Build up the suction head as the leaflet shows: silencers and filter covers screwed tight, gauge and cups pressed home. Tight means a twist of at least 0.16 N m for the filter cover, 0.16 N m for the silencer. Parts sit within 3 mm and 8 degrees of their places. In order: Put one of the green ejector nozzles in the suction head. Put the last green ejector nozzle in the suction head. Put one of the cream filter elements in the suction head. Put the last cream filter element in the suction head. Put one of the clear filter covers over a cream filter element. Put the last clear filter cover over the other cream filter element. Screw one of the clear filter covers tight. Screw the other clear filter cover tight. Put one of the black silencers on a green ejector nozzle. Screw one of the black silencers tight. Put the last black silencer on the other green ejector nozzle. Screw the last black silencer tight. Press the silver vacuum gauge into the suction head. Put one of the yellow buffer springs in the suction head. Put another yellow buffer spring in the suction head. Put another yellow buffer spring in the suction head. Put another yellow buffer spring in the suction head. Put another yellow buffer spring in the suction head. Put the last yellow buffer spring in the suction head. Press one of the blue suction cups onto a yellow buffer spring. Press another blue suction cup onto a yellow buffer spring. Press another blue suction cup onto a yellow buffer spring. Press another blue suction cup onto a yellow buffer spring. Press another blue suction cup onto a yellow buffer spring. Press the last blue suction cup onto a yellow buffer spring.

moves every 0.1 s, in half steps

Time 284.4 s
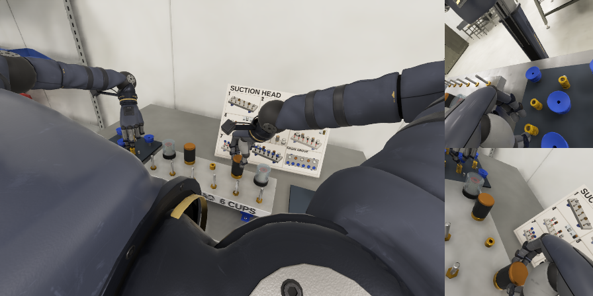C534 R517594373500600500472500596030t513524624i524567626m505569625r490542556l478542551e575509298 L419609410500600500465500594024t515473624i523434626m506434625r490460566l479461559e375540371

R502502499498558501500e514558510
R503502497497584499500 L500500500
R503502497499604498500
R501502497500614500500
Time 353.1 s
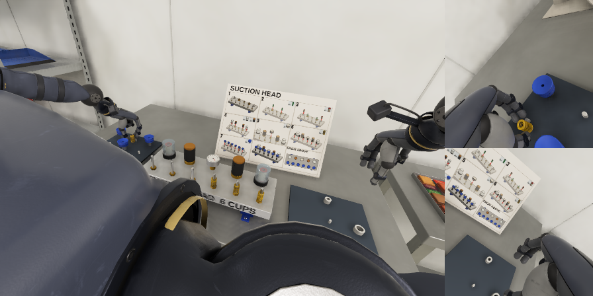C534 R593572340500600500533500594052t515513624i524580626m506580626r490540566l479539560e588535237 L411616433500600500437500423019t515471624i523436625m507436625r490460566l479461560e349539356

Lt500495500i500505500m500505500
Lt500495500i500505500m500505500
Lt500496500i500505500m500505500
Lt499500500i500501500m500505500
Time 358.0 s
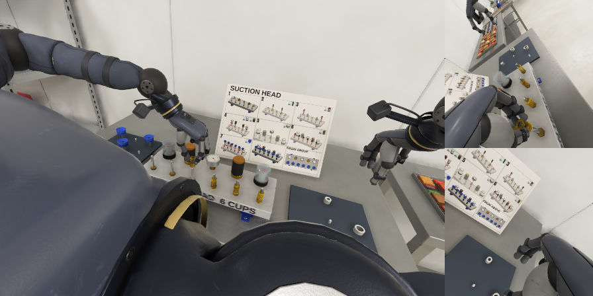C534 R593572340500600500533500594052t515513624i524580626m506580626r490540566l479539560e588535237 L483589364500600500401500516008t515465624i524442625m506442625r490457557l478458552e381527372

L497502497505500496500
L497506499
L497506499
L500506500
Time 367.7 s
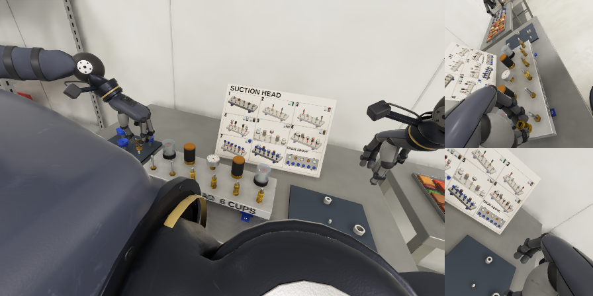C534 R592572340500600500533500594052t515513624i524580626m506580626r490540566l479539560e588535237 L443585376499600500400499504008t515466624i524444626m506442625r490457556l478459551e344531351

L605486472502492499500e571470557
L602494471499494498500
L592502472499494498500
L560514483
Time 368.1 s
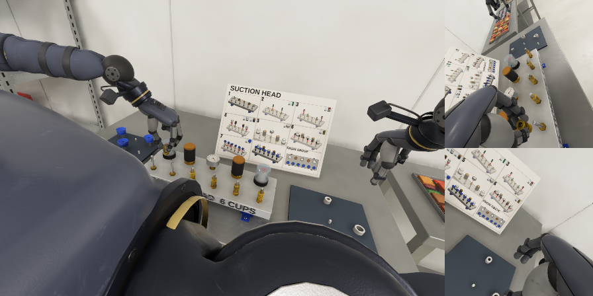C534 R593572340500600500533500594052t515513624i524580626m506580626r490540566l479539560e588535237 L463584370499600500400499500008t515466624i524444626m506442625r490457556l478459551e360526363

L527522491
L507520496
L499512498
L498508501
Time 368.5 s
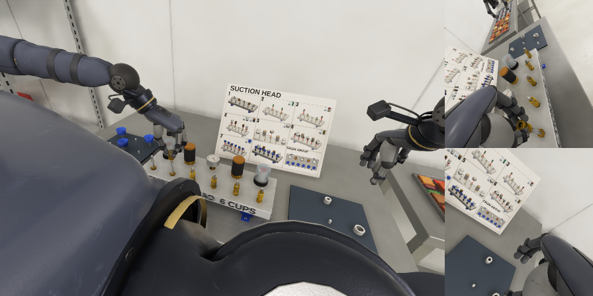C534 R592572340500600500533500594052t515513624i524580626m506580626r490540566l479539560e588535237 L466588369500600500400500499008t515466624i524444626m506442625r490457556l478459551e364528365

L500506500
hold
hold
hold
L498502501497498497500
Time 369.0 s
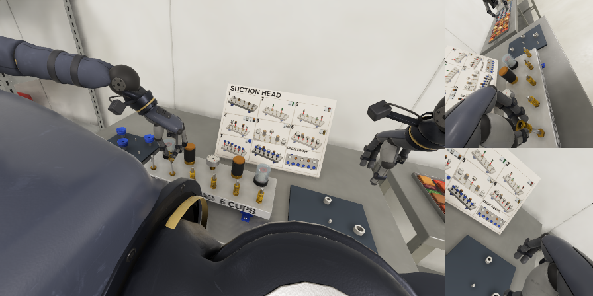C534 R593572340500600500533500594052t515513624i524580626m506580626r490540566l479539560e588535237 L466589369500600500400500499008t515466624i524444626m506442625r490457556l478459551e364528365

L498502501496498495500
L498504501497500497500
L500506500
L501506502
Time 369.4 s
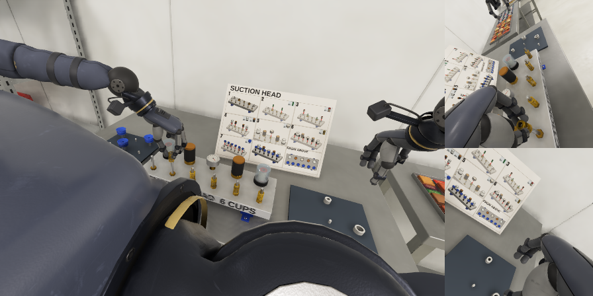C534 R593572340500600500533500594052t515513624i524580626m506580626r490540566l479539560e588535237 L466590369502600498400502499008t515466624i524444626m506442625r490457556l478459551e363529365

L501506502
L500508500
L497510499
hold
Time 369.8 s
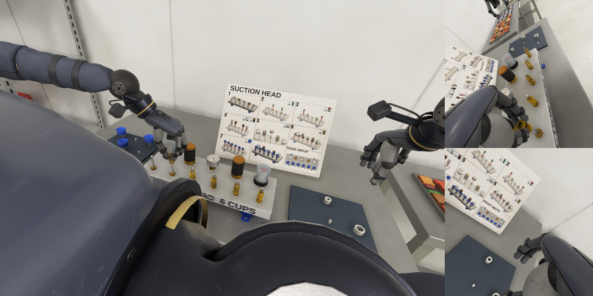C534 R593572340500600500533500594052t515513624i524580626m506580626r490540566l479539560e588535237 L466591369502600498400502499008t515466624i524444626m506442625r490457556l478459551e363530365

L500502500
hold
hold
L500508500
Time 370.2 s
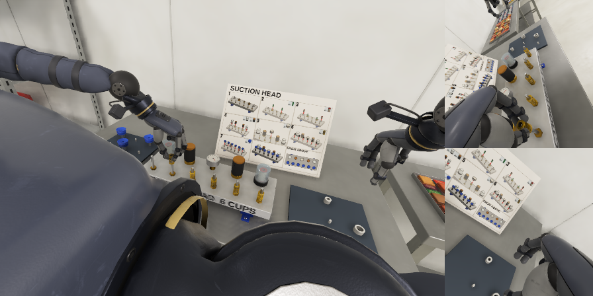C534 R593572340500600500533500594052t515513624i524580626m506580626r490540566l479539560e588535237 L466592369502600498400502499008t515466624i524444626m506442625r490457556l478459551e363530365

L500520500e505502503
L500534500
L500542500
L500538500
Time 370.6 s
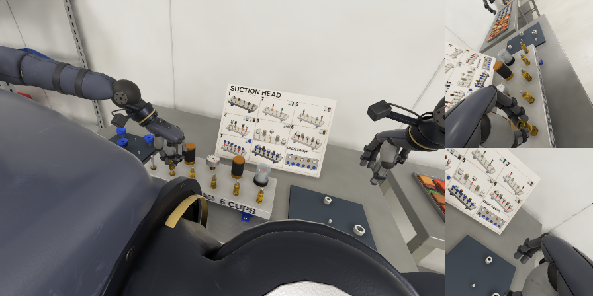C534 R593572340500600500533500594052t515513624i524580626m506580626r490540566l479539560e588535237 L466598369502600498400502499008t515466624i524444626m506442625r490457556l478459551e364533366

L500526500t502493498i499505498m500504498
L500512500t501497499i500502499m500501499
L500502500t500501500i500499500m500499500
Lt500502500i500497500m500497500
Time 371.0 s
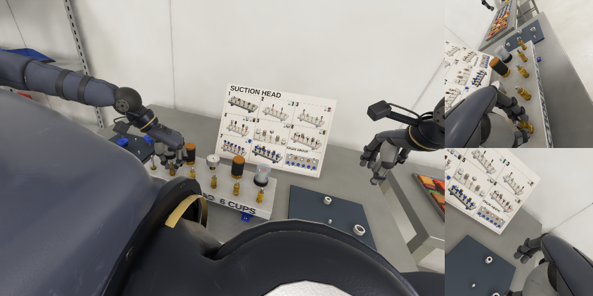C534 R593572340500600500533500594052t515513624i524580626m506580626r490540566l479539560e588535237 L466602369502600498400502499010t516467624i525443626m507442625r490457556l478459551e364534366

Lt500503500i500496500m500496500
Lt500504500i500496500m500496500
Lt500505500i499492500m500494500r500502504l500500503
Lt500503500l500501503
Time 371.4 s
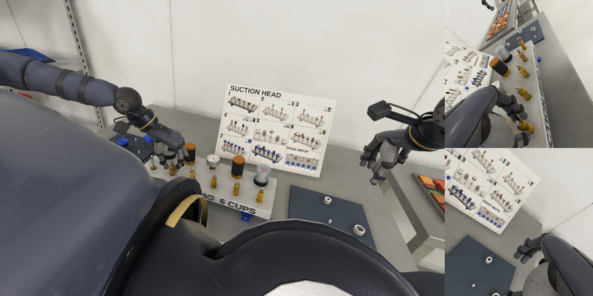C534 R593572340500600500533500594052t515513624i524580626m506580626r490540566l479539560e588535237 L466602369502600498400502499017t515471624i525439626m507437625r490457556l478459551e364534366

Lr500502507l501502506
Li500499500l500501503
Lr500500504l500500503
Lr500500502l500500502
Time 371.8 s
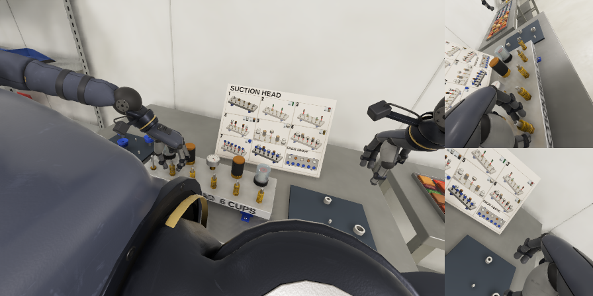C534 R593572340500600500533500594052t515513624i524580626m506580626r490540566l479539560e588535237 L466602369502600498400502499024t515473624i524433626m507434625r490460563l478460556e364534366

L499496498r500500502
L499482498r500500502
L498464501l501500501
L492446502
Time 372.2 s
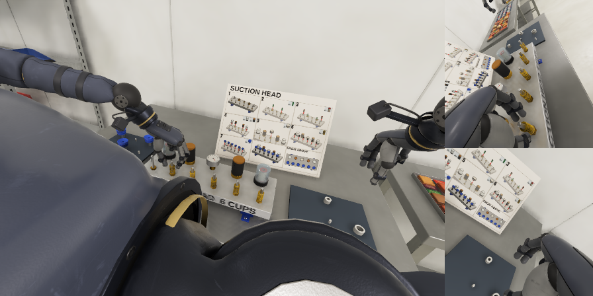C534 R593572340500600500533500594052t515513624i524580626m506580626r490540566l479539560e588535237 L466599369502600498400502499024t515473624i524434626m507434625r490460566l478461558e363533366

L481436506500496500500e476470485
L455446517500478500500e450470468
L429464527500458500500
L412484535500444500500
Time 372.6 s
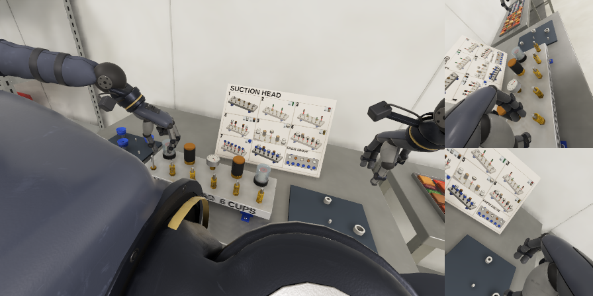C534 R593572340500600500533500594052t515513624i524580626m506580626r490540566l479539560e588535237 L457587373503600499402503482024t515473624i524434626m507434625r490459566l479461559e353528359

L405498537501436502500
L403508538499434503500
L405510537501434502500
L405514537501434502500
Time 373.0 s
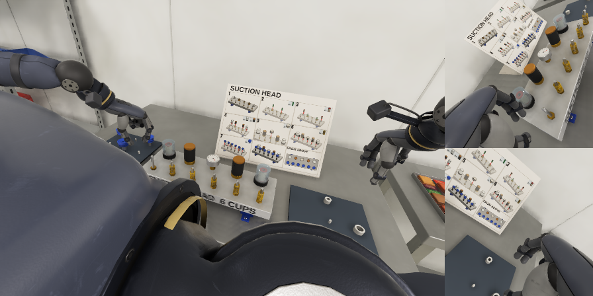C534 R593572340500600500533500594052t515513624i524580626m506580626r490540566l479539560e588535237 L436587381503600500421502438024t515473624i524434626m507434625r490459566l479461559e338531345

L405518537501434502500
L405524537499434503500e469510455
L405528539499434503500
L405528539499434504500
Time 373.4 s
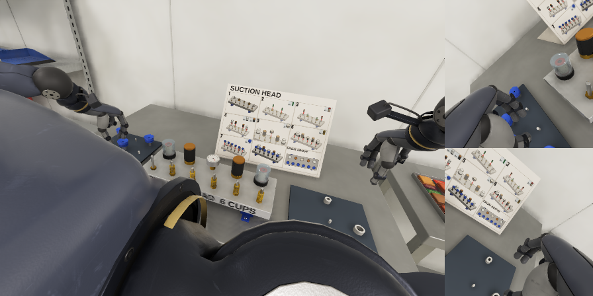C534 R592572340500600500533500594052t515513624i524580626m506580626r490540566l479539560e588535237 L416592390502600500461501408024t515473624i524434626m507434625r490459566l479461559e331534335

L406532535499434504500
L411534535499434503500
L414540534499434503500
L421544534499436503500
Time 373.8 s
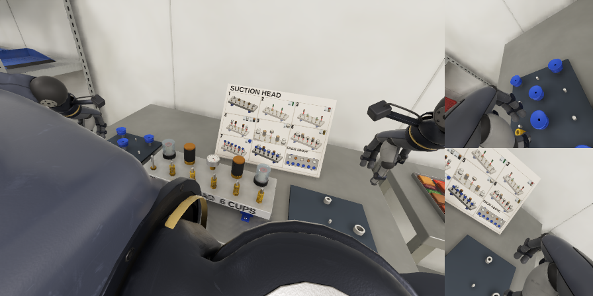C534 R593572340500600500533500594052t515513624i524580626m506580626r490540566l479539560e588535237 L396599397501600500509500400024t515473624i524434626m507434625r490459566l479461559e329536332

L432548530499444503500
L458544520501466502500
L482536508
L496520501
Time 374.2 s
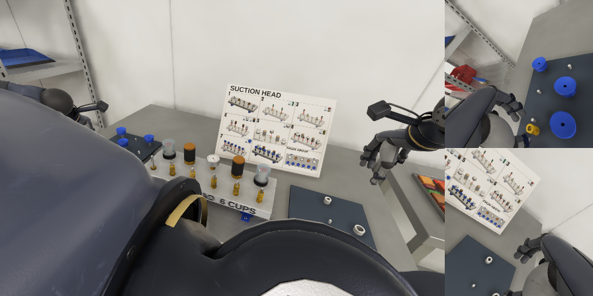C534 R593572340500600500533500594052t515513624i524580626m506580626r490540566l479539560e588535237 L386608402500600500536500407024t515473624i524434626m507434625r490459566l479461559e330538334

hold
hold
L500500500
L500502500
L500514500
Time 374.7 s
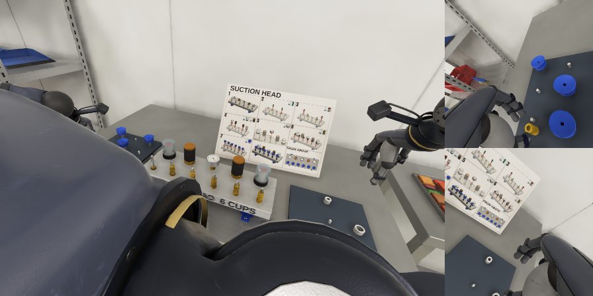C534 R593572340500600500533500594052t515513624i524580626m506580626r490540566l479539560e588535237 L386609402500600500536500407024t515473624i524434626m507434625r490459566l479461559e330538334

L500526500
L500530500e504498511
L499530498
L500518500500500500500
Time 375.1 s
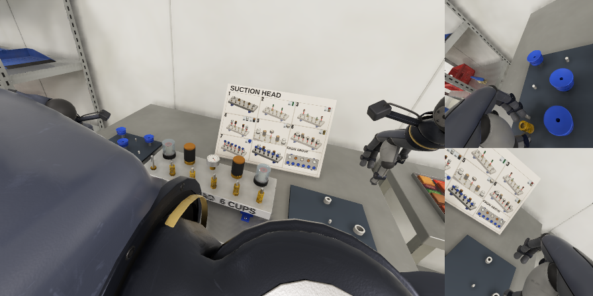C534 R593572340500600500533500594052t515513624i524580626m506580626r490540566l479539560e588535237 L386615402500600500536500407024t515473624i524434626m507434625r490459566l479461559e331538336

L499506498
hold
Lt500496500i500505500m500504500
Lt500495500i500506500
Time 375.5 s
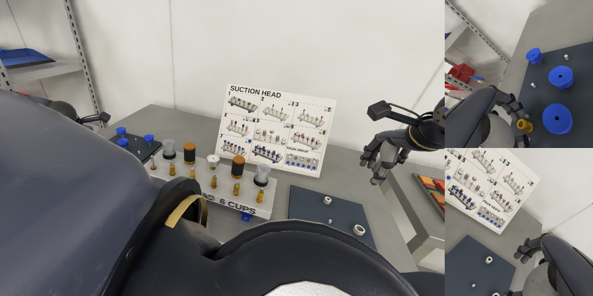C534 R593572340500600500533500594052t515513624i524580626m506580626r490540566l479539560e588535237 L386616402500600500535500406023t515472624i524435626m507434625r490459566l479461559e331538336

Lt500495500i500506500m500504500
Lt500495500i500506500m500505500
L500500500t500496500i500506500
Lt500496500i500506500m500505500
